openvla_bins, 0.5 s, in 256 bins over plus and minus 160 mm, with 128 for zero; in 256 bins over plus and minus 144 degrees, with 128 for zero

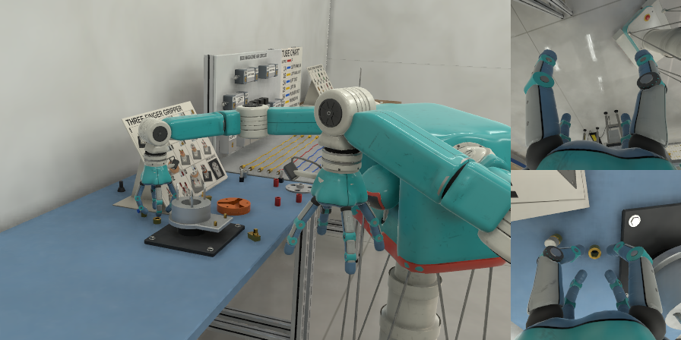R -267 105 1453, -2 96 26, 31 26 -92, 45, tips 0 -29 123, 29 0 123, 0 29 123, -29 0 123. L 124 119 838, -3 96 26, -16 -27 95, 126, tips 0 73 123, 73 0 123, 0 -73 123, -73 0 123. Base. Camera 536, 3 -96 -26

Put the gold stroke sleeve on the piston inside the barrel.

128 135 131 128 128 128 91 128 128 128 128 128 128 128 128 128 128 128 128 128 128 128 128 128 128 255 128 128 128 128 128 128 128 128 128 128 128 128 128 128 128
